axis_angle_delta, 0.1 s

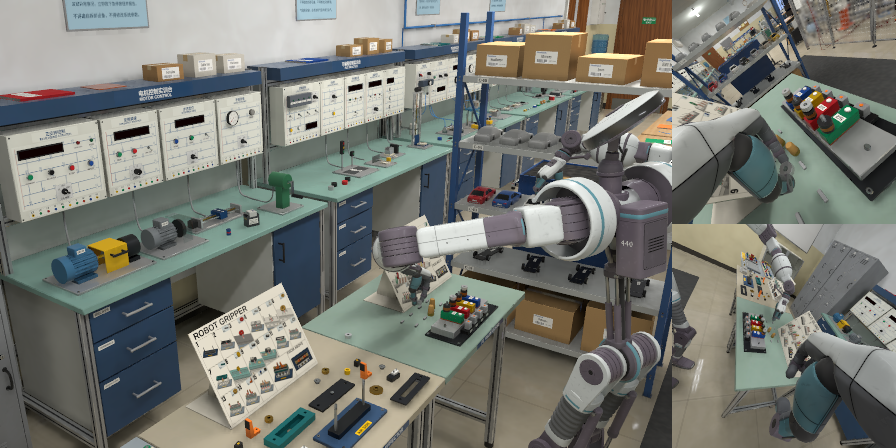R 597 -400 384, 0 0 -100, 17 99 0, 22, tips 24 29 133, 25 88 135, 9 54 92. L 583 271 91, 0 1 -100, -25 97 1, 9, tips 21 -36 153, 24 -75 155, 9 -54 81. Base. Camera -1104 1653 1169, 81 -49 -34, -52 -86 0

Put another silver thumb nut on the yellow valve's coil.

right position: 0.1 0.0 -0.1; gripper: 2.2; thumb: 0.0 0.0 0.0; index: 0.0 0.0 0.0; middle: 0.0 -0.1 0.0
left position: -1.6 -5.4 2.8; rotation: -0.02 0.08 -1.00 8.5; gripper: 0.0; thumb: 0.2 -1.7 -0.5; index: 0.3 1.8 -0.6; middle: 0.0 -0.1 -0.2
base: 0.0 0.0 0.0
